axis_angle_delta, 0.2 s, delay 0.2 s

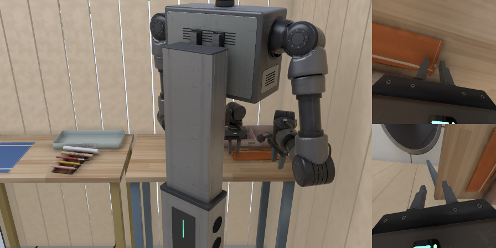R 264 -153 888, 15 9 -98, 52 84 15, 40. L 350 98 823, 3 -1 -100, -62 78 -3, 27. Base. Camera -948 -600 1600, 73 55 -40, 60 -80 0

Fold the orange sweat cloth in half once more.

right position: 0.0 0.0 0.0
left position: 0.0 0.0 -1.2; rotation: -0.34 -0.87 0.36 0.1; gripper: 2.0
base: 0.0 0.0 0.0
